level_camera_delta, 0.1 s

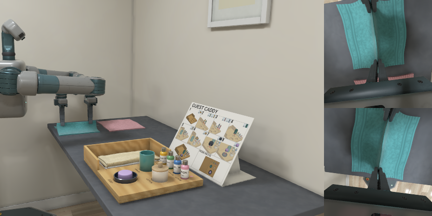R -616 478 1929, 0 100 0, 47 0 -88, 5. L -457 478 2007, 0 100 1, -47 0 88, 4. Base. Camera 1324, 1 18 98, 100 -3 0

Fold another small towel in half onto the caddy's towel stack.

R501453500500500500495 L501453500500500500496 B500500500
